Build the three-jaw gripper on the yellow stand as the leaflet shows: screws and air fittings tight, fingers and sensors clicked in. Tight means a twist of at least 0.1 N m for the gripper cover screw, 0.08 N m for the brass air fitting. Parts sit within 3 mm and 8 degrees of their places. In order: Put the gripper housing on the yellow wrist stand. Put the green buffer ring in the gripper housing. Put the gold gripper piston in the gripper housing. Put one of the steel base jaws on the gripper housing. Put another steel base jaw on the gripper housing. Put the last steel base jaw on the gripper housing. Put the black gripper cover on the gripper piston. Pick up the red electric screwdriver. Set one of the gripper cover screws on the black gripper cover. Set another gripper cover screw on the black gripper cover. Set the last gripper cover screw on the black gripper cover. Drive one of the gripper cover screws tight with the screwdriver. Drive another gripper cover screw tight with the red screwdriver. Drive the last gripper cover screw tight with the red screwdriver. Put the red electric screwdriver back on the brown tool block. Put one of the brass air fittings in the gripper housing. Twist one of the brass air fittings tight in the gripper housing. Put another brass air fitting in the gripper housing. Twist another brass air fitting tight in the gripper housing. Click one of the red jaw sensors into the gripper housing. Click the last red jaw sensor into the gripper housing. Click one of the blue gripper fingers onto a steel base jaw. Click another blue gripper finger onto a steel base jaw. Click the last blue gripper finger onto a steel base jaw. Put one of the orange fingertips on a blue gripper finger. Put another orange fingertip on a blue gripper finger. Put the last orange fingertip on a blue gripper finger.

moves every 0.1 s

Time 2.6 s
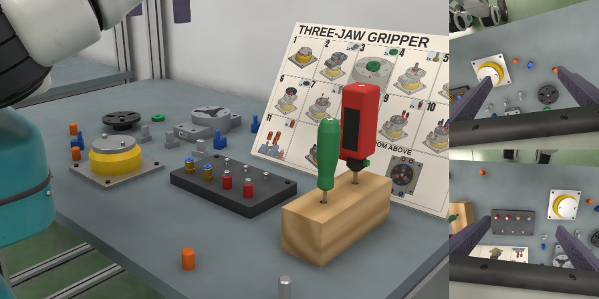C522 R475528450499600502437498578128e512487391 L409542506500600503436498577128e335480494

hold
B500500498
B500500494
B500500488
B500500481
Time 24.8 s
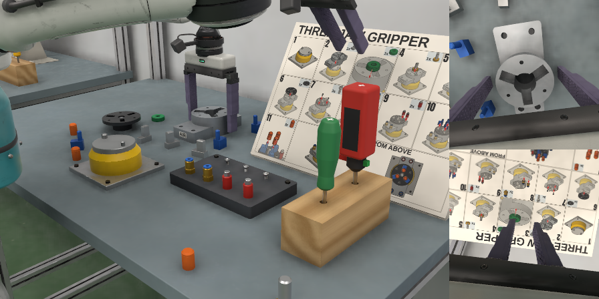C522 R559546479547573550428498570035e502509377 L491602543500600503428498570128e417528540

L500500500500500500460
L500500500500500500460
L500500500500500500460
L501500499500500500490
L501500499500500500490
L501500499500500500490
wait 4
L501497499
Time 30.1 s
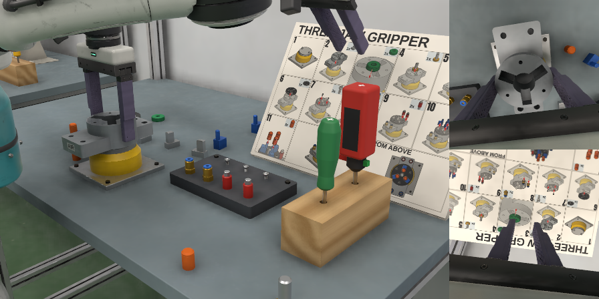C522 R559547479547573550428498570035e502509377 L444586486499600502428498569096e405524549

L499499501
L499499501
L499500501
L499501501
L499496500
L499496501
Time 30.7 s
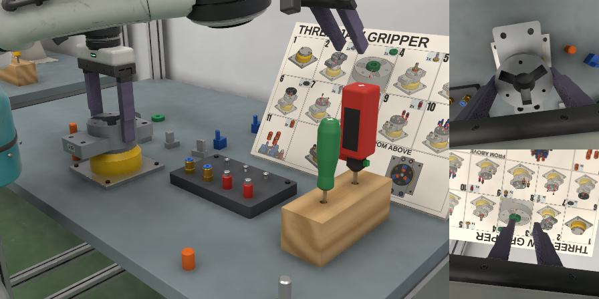C522 R559546479547573550428498570035e502509377 L444586486499600502428498569096e405524549

hold
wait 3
L499497501
L499498501
L499499501
L499500500
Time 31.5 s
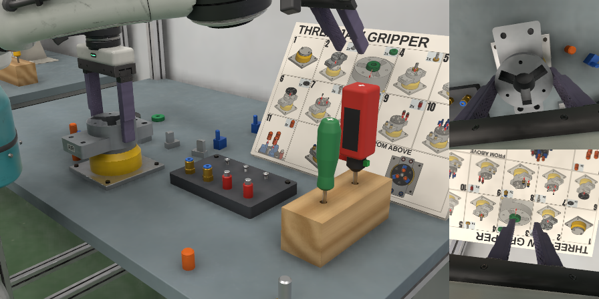C522 R559546479547573550428498570035e502509377 L444586486499600502428498569096e405524549

L499501500
L499502500
L499503500
L499504500
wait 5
L500497500
hold
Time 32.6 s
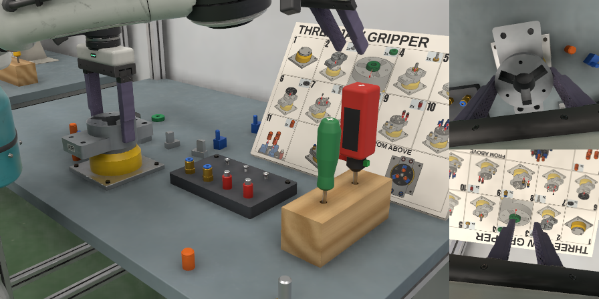C522 R559547479547573550428498570035e502509377 L444586486499600502428498570096e405524549

hold
hold
L500496500
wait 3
L500500500500500500519
hold
hold
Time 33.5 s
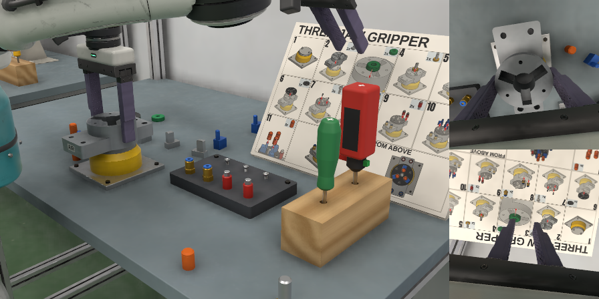C522 R559546479547573550428498570035e502509377 L444586486499600502428498569096e405524549

hold
hold
hold
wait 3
L500499500
L500490500
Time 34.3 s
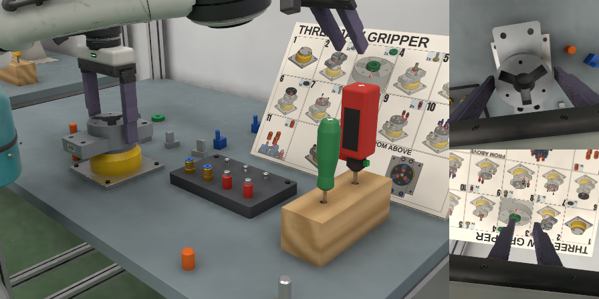C522 R559546479547573550428498570035e502509377 L444586486499600502428498569115e405524549

L501480500
L501472503
L501468509501500500500
L502475521
L502486533
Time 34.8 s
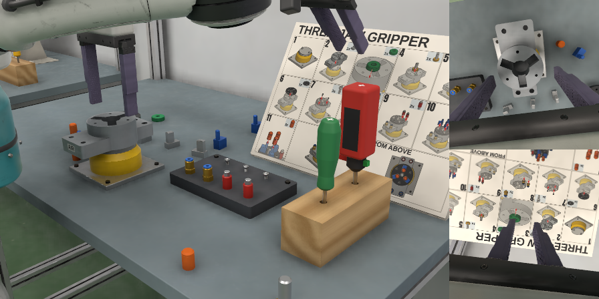C522 R559546479547573550428498570035e502509377 L444573490500600503428498570115e403517551

L503495541
L504501543500500500460
L505504544500500500460
L506504544500500500460
L507504544
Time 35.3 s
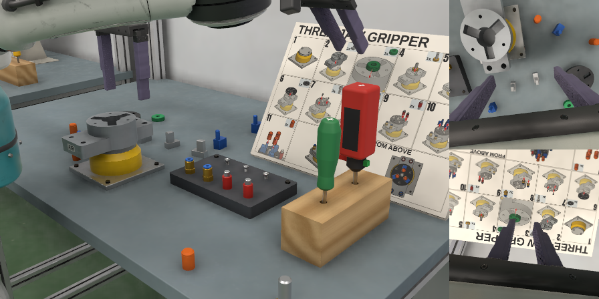C522 R559546479547573550428498570035e502509377 L447572513499600502428498570112e389519557

L507504543501500500460
L507504543501500500465
L507506543e488499503
L506507544501500499500
L506508544
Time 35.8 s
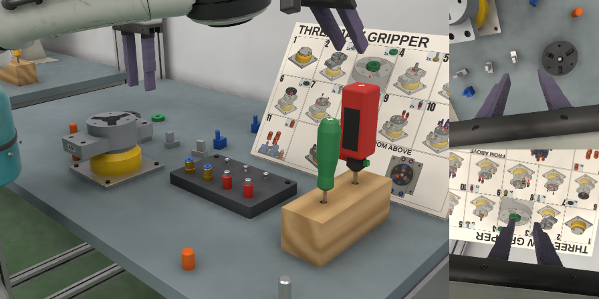C522 R559546479547573550428498570035e502509377 L451575537499600502428498570055e382519559

L505507545
L505507544
L505510541
L505516536
L504526529
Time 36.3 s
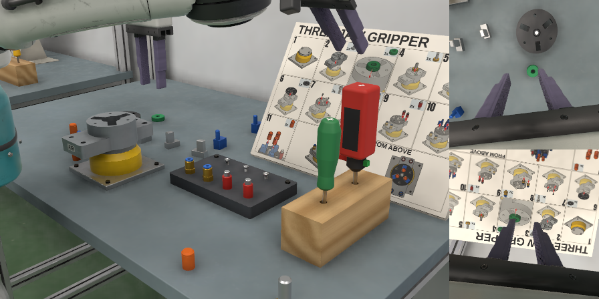C522 R559546479547573550428498570035e502509377 L455581560499600502428498570055e381521559

L503535520
L501538510e500511499
L499537503e499511499
L499531500e499510499
L500525501
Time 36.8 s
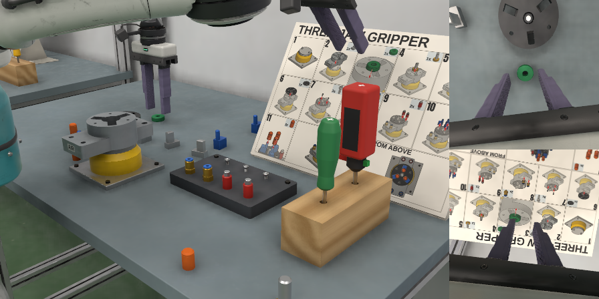C522 R559546479547573550428498570035e502509377 L455600565499600502428498570055e381528559

L501517501
L500510501
L500504501
hold
hold
L499498500
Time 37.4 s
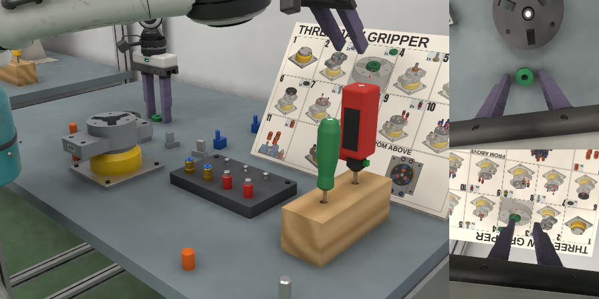C522 R559546479547573550428498570035e502509377 L455605566500600503428498570055e382530558

L498496500500500500460
L498497501500500500460
L499499501500500500460
L500500500500500500460
L500500500500500500490
L500500500500500500490
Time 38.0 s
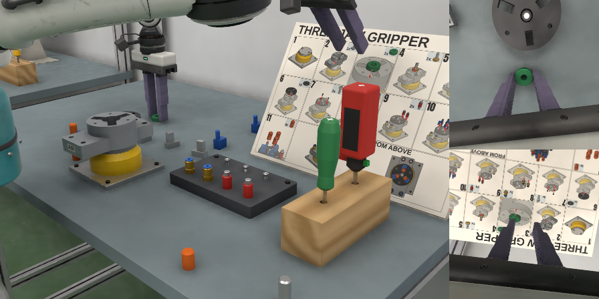C522 R559546479547573550428498570035e502509377 L454604566500600503428498570034e381529559

L500500500500500500490
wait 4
L500496500
L501492500
L501486500
L500480499
L499472499
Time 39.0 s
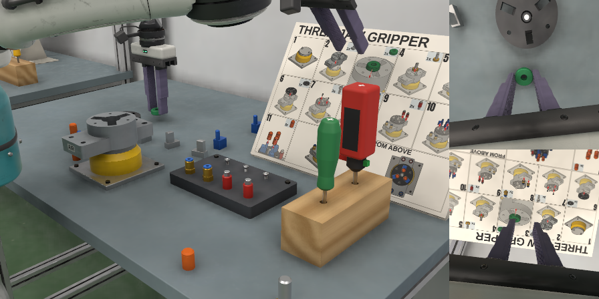C522 R559546479547573550428498570035e502509377 L455598566500600503428498570034e380527559

L499466499
L499462500
L499459499
L498460490e500483501
L497464481e500484501
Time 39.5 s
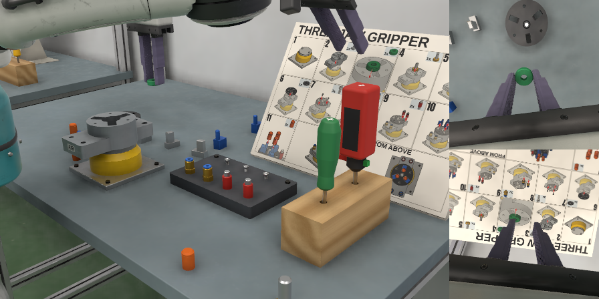C522 R559546479547573550428498570035e502509377 L454578564500600503428498570034e380520560

L496475472e499490500
L496485465
L495493460
L495497457
L495500456
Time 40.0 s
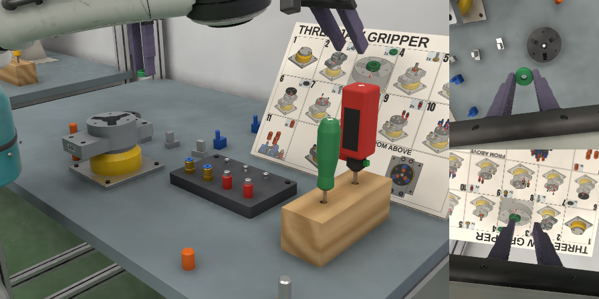C522 R559546479547573550428498570035e502509377 L451570545500600503428498570034e379517560

L495500457
L495499456
Re500500501 L496498455e513496497
L495499456
L494500457
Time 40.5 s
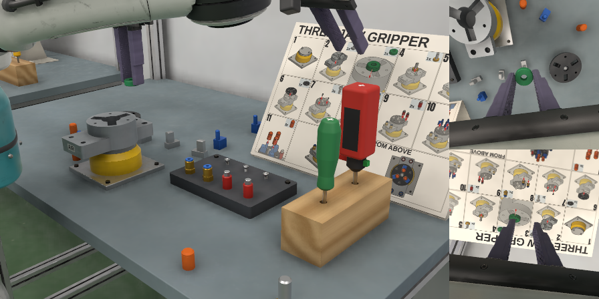C522 R559547479547573550428498570035e502509377 L448569521500600503428498570034e385516558

L494500457
L495499456
L496498456
L496499457
L495502460
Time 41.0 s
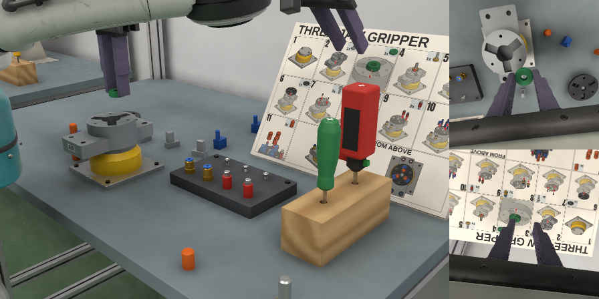C522 R559546479547573550429498570035e502509377 L445569497500600503428498570034e398516553

L495506464
L497512475
L500517487
L501515496
L500510499
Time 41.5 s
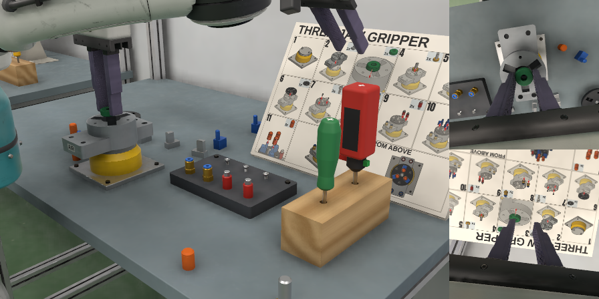C522 R559546479547573550428498570035e502509377 L443575486500600503428498570034e406519549

L500504500
L500501500
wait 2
L501500500
hold
L501500500
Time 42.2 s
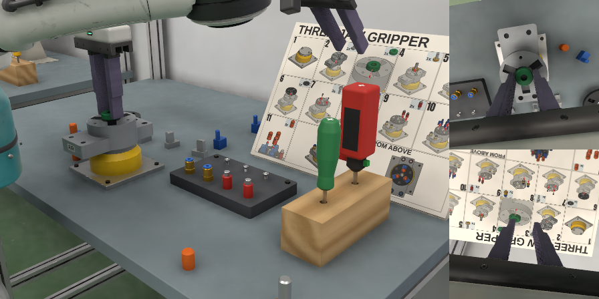C522 R559546479547573550428498570035e502509377 L443576486500600503428498570034e406519549

L501501499
hold
L500502500
L499502500
L499502500
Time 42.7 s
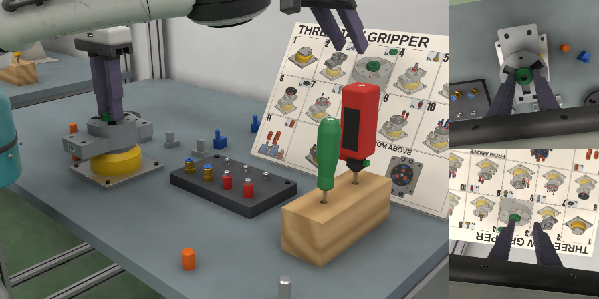C522 R559546479547573550428498570035e502509377 L443577486500600503428498570034e406520549

L500502500
hold
L500501501
L500501501
hold
L500501500
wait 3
L500500500500500500514
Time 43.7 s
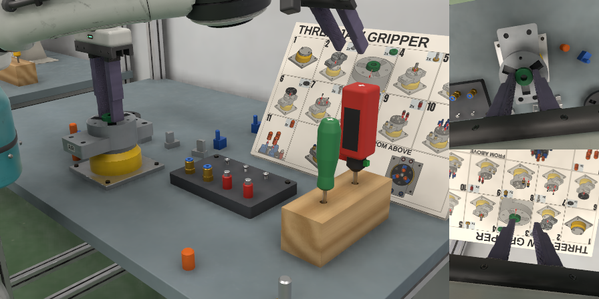C522 R559546479547573550428498570035e502509377 L443578486500600503428498570034e406520549

L500500500500500500512
hold
hold
hold
hold
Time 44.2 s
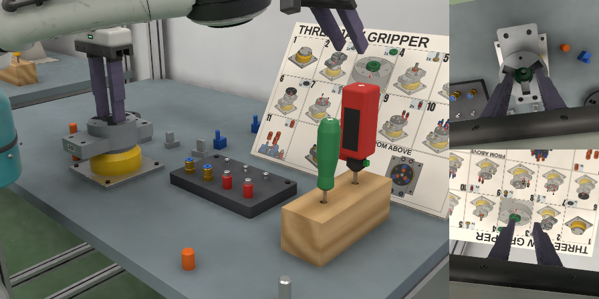C522 R559546479547573550428498570035e502509377 L443578486500600503428498570046e406520549

hold
hold
L499495499e501493500
L499488499
L499478501
L498472506500500500484
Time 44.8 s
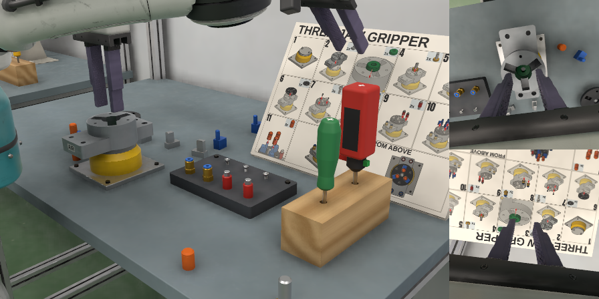C522 R559546479547573550428498570035e502509377 L443571486500600503429498570046e406516549

L496477519
L493486532
L492494539
L492498541
L491499542
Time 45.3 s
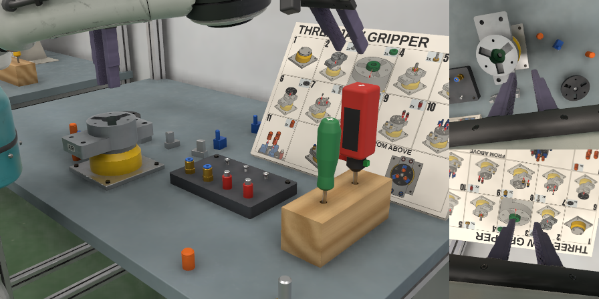C522 R559546479547573550428498570035e502509377 L440565505500600502428499570030e391515556

L490499543
L490499543
L491498542
L491498541
L491498540
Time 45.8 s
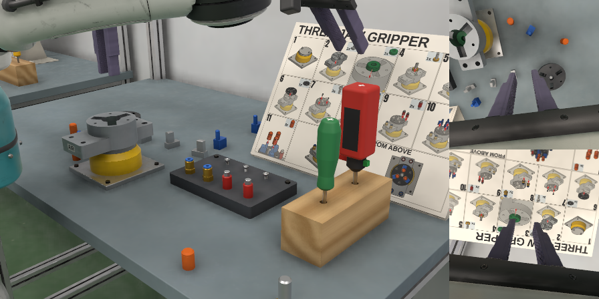C522 R559546479547573550428498570035e502509377 L435564528500600502429499570030e372516561

L492499538e477498501
L492501534
L494502524
L497501515
L499499507
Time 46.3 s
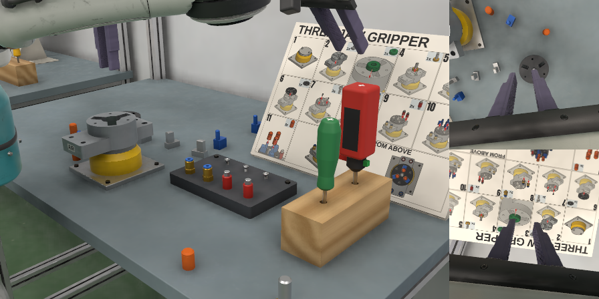C522 R559546479547573550428498570035e502508377 L432564542500600502428498570030e363517561

hold
L500500500
hold
hold
R498500498
R495500496499500501500
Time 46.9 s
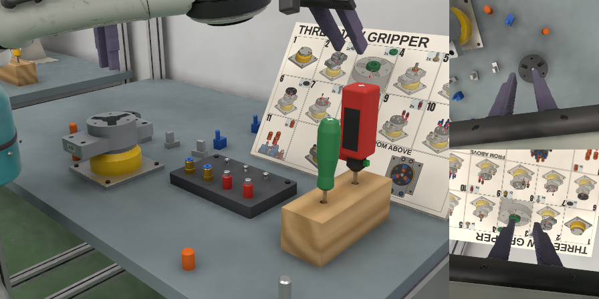C522 R559546479547573550428498570035e502508376 L432564542500600503428498570030e363516561

R492500492498500502500
R489500488497500502500
R483500483497500503500
R478501480496500504500
R473502475495500505500
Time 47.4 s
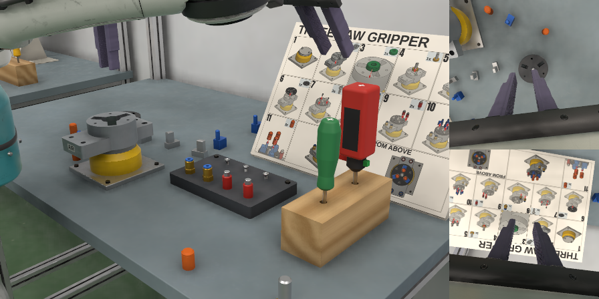C522 R549547471542578545429498570035e502507371 L432564542500600503428498570030e363516561

R470503471494500506500
R468503468493500507500
R467503467493500507500
R465502467493500507500
R464501467492500508500e494493482
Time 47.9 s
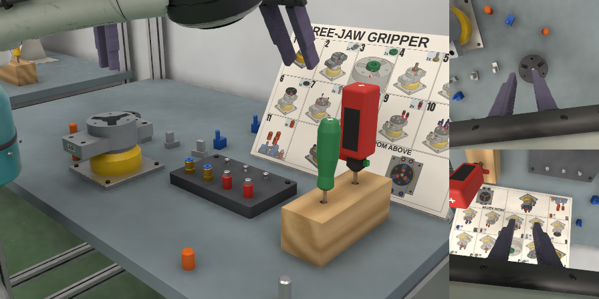C522 R531548453533588536429498570035e499506359 L432564542500600503428498570030e363516561

R465501468492500508500e494493483
R465502468493500507500e494496484
R464502468493500507500e494497484
R464503469492500508500e494497486
R466503469492500508500
